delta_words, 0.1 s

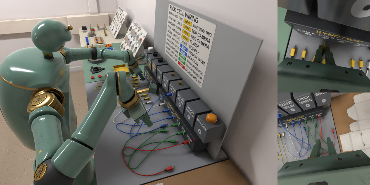R 34 485 496, 48 87 14, 29 0 -96, 22. L 27 687 1130, 48 87 14, 29 0 -96, 12. Camera 742, 0 58 81, 100 0 0

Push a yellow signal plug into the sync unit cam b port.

R right 0 L right 3 down 1 away 2 close 12
